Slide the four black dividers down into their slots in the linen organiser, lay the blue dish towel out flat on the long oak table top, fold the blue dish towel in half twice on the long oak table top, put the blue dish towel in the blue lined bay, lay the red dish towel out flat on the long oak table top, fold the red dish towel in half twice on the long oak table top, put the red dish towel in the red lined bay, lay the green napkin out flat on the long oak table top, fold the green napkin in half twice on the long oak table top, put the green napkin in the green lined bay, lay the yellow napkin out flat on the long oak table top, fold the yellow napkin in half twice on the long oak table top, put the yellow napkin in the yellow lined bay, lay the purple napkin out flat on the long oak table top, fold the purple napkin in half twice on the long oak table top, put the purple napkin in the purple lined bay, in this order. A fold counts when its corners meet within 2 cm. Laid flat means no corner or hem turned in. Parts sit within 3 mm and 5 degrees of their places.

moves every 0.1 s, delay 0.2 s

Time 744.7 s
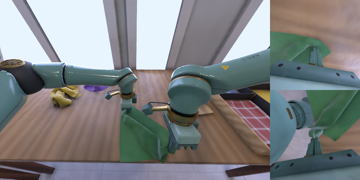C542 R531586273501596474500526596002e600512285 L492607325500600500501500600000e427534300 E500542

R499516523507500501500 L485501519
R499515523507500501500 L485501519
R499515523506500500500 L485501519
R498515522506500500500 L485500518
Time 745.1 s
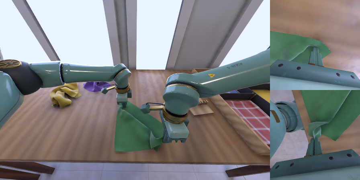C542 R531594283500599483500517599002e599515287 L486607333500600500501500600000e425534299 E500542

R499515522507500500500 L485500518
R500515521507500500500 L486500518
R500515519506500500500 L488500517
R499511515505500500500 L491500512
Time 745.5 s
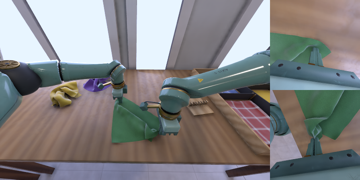C542 R530601293500600492500508600002e597517289 L480607341500600500501500600000e424535299 E500542

R500506509 L494501507
R501504504502500500500 L497501503
L499501501
hold
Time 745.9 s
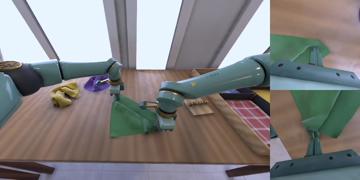C542 R530606299501600498500502600002e595520291 L476607347500600500501500600000e424535299 E500542

hold
L500495499
L500488498
L502480493
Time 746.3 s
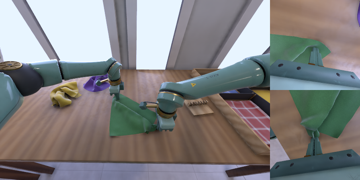C542 R531606300500600500500500600002e595520291 L475607347500600500501500600000e424535299 E500542

L502476486500499500500
R500499499 L502483474
L502491463
L502495458500499500500
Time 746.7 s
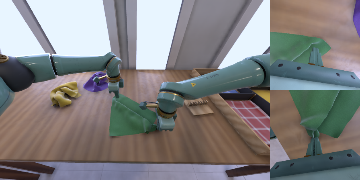C542 R531606300500600500500500600002e595520291 L476599343500600500500500600000e422531298 E500542

L502496456
L503497456500499500500
L503496457
L502496457500499500500
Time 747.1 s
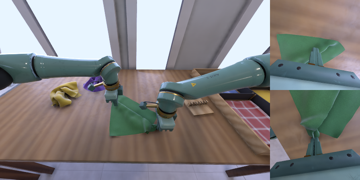C542 R531606300500600500500500600002e596520291 L477597325500600501499499600000e413527295 E500542

L502497457
L502497458
L502497462500499500500
L502498472
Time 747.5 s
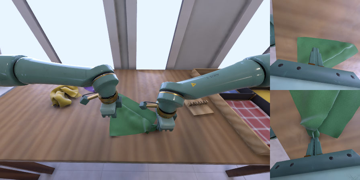C542 R531606300500600500500500600002e596520291 L478596306500600502498498600000e409526292 E500542

L502499482
L501500491
hold
hold
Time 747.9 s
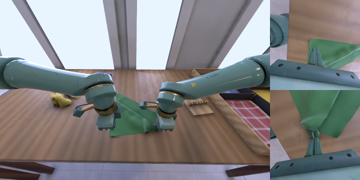C542 R531606300500600500500500600002e595520291 L478595296500600502497498600000e408526292 E500542

hold
L500499499500500500540
L500499499500500500540
L500499500500500500532
hold
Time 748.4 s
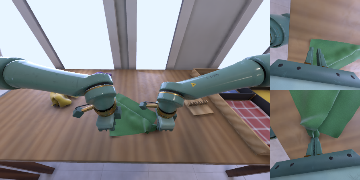C542 R531606300500600500500500600002e595520291 L478595295500600502497498600028e408526292 E500542

hold
hold
L501503499500499500500
L501507499
L500512499500498500500
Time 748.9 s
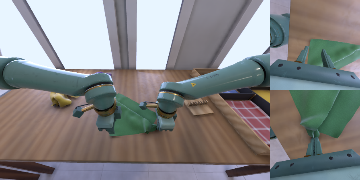C542 R531606300500600500500500600002e595520291 L478595296500600502497498600044e408526292 E500542

L500517498500496500500
L500520498
L499520498500498500500
L499515499
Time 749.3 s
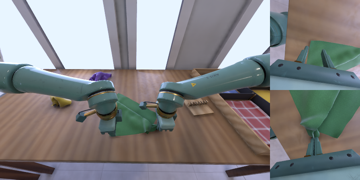C542 R531606300500600500500500600002e595520291 L479602295500600501493499600044e408529293 E500542

L499509500
hold
L500501500
hold
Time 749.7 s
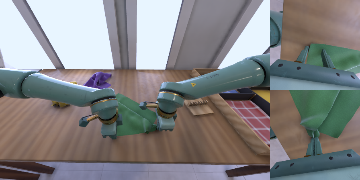C542 R531606300500600500500500600002e595520291 L478607295500600501491499600044e409533294 E500542

hold
L500500499500500500497
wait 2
L500500500500500500497
hold
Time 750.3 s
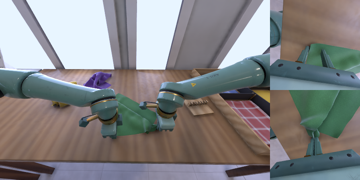C542 R531606300500600500500500600002e595520291 L478607295500600502491498600041e409533294 E500542

L500500499500500500497
hold
L500500499500500500497
hold
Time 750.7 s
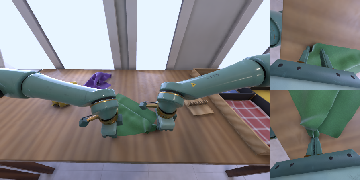C542 R531606300500600500500500600002e595520291 L478607295500600502491498600035e409533294 E500542

L500500500499500500497
hold
L500500499500500500497
hold
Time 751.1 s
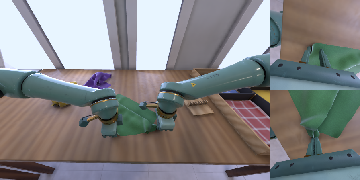C542 R531606300500600500500500600002e595520291 L478607295500600501491499600029e409533294 E500542

L500501499500500500497
hold
L500500500500500500497
hold
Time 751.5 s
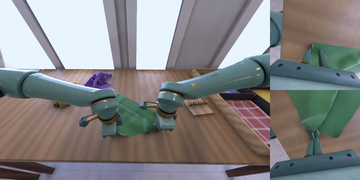C542 R531606300500600500500500600002e595520291 L478607295500600501491498600024e409533294 E500542

L500501500500500500497
hold
L500500499500500500497
hold
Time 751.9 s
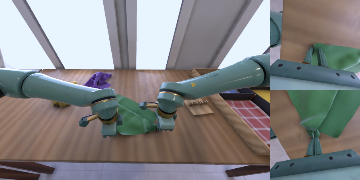C542 R531606300500600500500500600002e595520291 L478607295500600502491498600018e409533294 E500542

L500501500500500499497
hold
L499501500500500500497
hold
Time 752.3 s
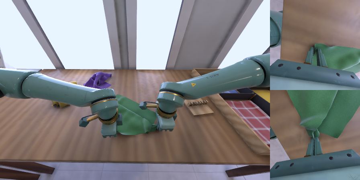C542 R531606300500600500500500600002e595520291 L478607295500600502491498600013e409533294 E500542

L500501499500500500497
hold
L500501500500500500497
hold
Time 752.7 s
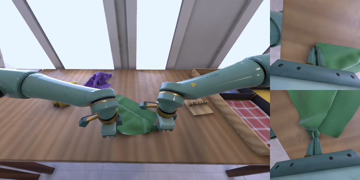C542 R531606300500600500500500600002e595520291 L478607295500600502491498600006e408533294 E500542

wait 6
R501496497499500500500 L497496499499501500500
R502492494498500500500 L495490498498503500500
R504486489497500500500 L492482495496504500500
R506480485496500500500 L489474492494505500500
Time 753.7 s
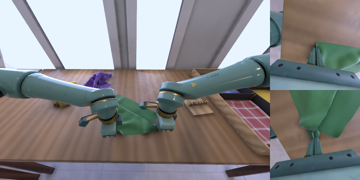C542 R531605299500600499500501600002e596520290 L478607295500600501492499600002e408533293 E500542

R506475483494500500500 L489470490493505500500
R504473482492500499500 L492469488492503500500
R502470483491500499500 L496468486491502500500
R501468484490500500500e503486491 L498467485490501500500
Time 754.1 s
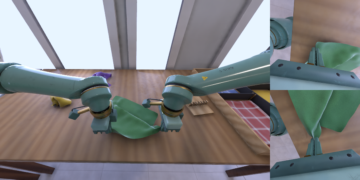C542 R533597293500600493500507600002e600516287 L474597292500600493499507600002e403527290 E500542

R500468484490500500500e503486492 L500468485490500500500
R500470486491500500500e502489493 L500471486491500500500
R500478489493500500500 L500478489493500500500e501490497
R501487492495500500500 L500487493495500500500
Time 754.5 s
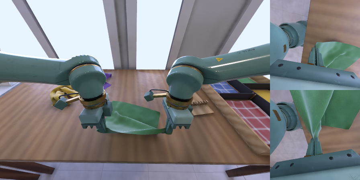C542 R533584286500598480500520598002e602510283 L473583286501598480501520598002e401521287 E500542

R500493496 L500494496
L500499498499500501500
R500500500
hold
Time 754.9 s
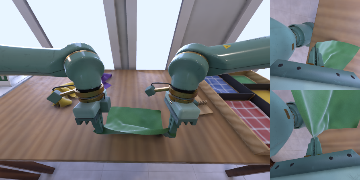C542 R534578283500596472500528596002e602508282 L472577283501596473501527596002e401519287 E500542

hold
L500499500
hold
R500500500499500500500
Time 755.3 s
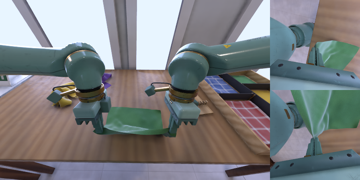C542 R534578283500596472500528596002e602508282 L473577283500596472500528596002e401519287 E500542

hold
R500497498 L500497497499500500500
R500492495499500500500 L500493494498500500500
R500486489497500500500 L500487488497500500500
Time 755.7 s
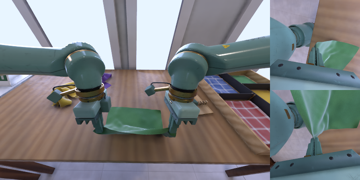C542 R534578284500596472500528596002e602508282 L473577283500596472500528596002e401519287 E500542

R500480483495500499500 L500481482496500500500
R499475479494500499500 L499476478494500500500
R500472478493500500500 L498473477494500500500
R501471478493500500500 L499472478494500500500
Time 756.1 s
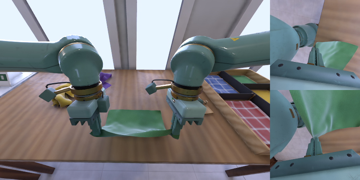C542 R533572279500595468500532595002e603506281 L473571279500595468500532595002e401517286 E500542

R501472478493500500500 L501472479493500500500
R500473477494500500500 L500472478493500500500
R500474477494500500500 L499473477493500500500
R500476477494500500500 L499476477494500500500
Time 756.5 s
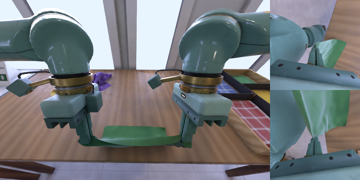C542 R534560270500591459500541591002e604502277 L472559269500592460500540592002e400514284 E500542

R500481477494500500500 L500481477494500500500e501493497
R500493481495500500500 L500493481495500500500
R500506486497500500500 L500506487
R500519491498500500500e500506503 L500518492
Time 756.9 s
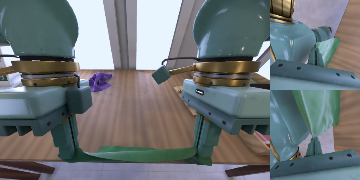C542 R534550260500588452500548588002e605500275 L472549259500588452500548588002e400511283 E500542

R499527496 L500526496499500500500
R500524498 L500524498
R501515498 L500516499
R501507498 L500508499e501501500
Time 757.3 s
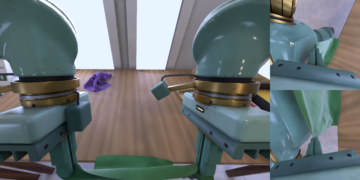C542 R533556255501586449500551586002e605502276 L472555255500586450500550586002e400514284 E500542

hold
R500500500
hold
hold
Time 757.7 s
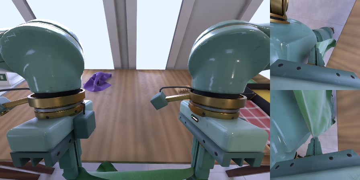C542 R534560255500586449500551586002e605503277 L472560255500586450500550586002e400515284 E500542

hold
hold
hold
hold
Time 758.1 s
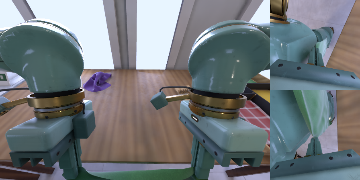C542 R534560255500586449500551586002e605503277 L472560255500586450500550586002e400515284 E500542

hold
R500503503 L501503503
R500507508501500500500 L501507507501500500500
R500512515502500500500 L500512514502500500500
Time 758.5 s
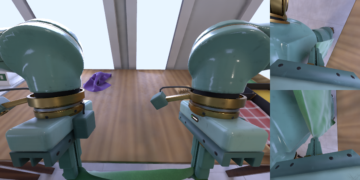C542 R534560255500586449500551586002e605503277 L472560255500586450500550586002e400515284 E500542

R500516519503500500500 L500517520503500500500
R499519522503500500500 L500520523503500500500
R500520524504500500500e495504506 L500521524504500500500
R500520525504500500500 L500521525504500500500
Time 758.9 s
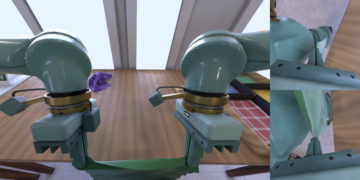C542 R534566261500587451500549587002e605506279 L472565261500588452500548588002e400518285 E500542

R500519524504500500500 L500520524504500500500
R501519523504500500500 L500519526505500500500
R501517523505500500500 L500518528505500500500
R500516523505500500500 L501517527505500500500
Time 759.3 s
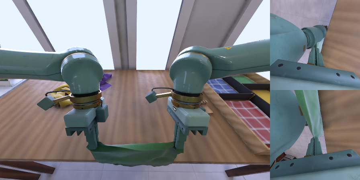C542 R534576272500590456500544590002e603510283 L472575272500590456500544590002e401522287 E500542

R500516523505500500500 L501516527505500500500
R500517524505500500500 L500516528505500500500
R500516524505500500500 L499516527505500500500
R500515522505500500500 L499515527505500500500
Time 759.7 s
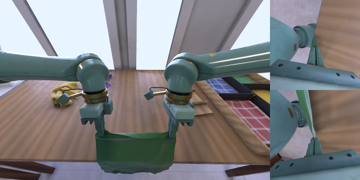C542 R534583283501592462500538592002e601512285 L473583284500592462500538592002e403524289 E500542

R500514522504500500500 L500513528504500500500
R500513525504500500500 L500511530504500500500
R500513527504500500500e491503506 L500511531504500500500
R500511529504500500500 L500510531505500500500
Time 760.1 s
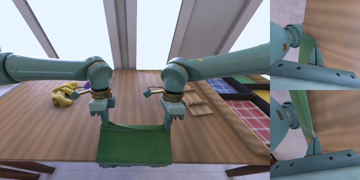C542 R534590293501595467500533595002e599515288 L472590297500595467500533595002e405526291 E500542

R500510531504500500500 L500509531505500500500
R500510531505500500500 L500508531504500500500
R500509529505500500500 L499509531504500500500
R500509530504500500500 L500508531504500500500
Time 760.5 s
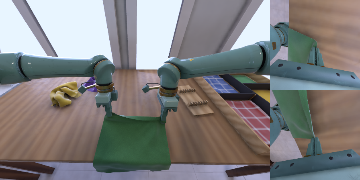C542 R534595306501596472500528596002e594517290 L472593310500596473500527596002e409527293 E500542

R500508532504500500500 L501507531504500500500
R500508532504500500500 L501508531504500500500
R500507531504500500500 L501508531504500500500
R500506531504500500500 L500507532504500500500
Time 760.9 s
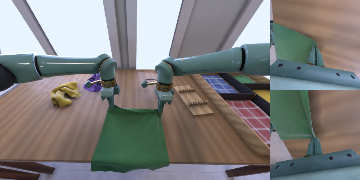C542 R534599319501597477500523597002e590520293 L472597324500597478500522597002e415528295 E500542

R499506531504500500500 L500506533504500500500
R499506531504500500500 L500506532504500500500
R500506531504500500500 L501506531505500500500
R500504531505500500500 L501505531505500500500
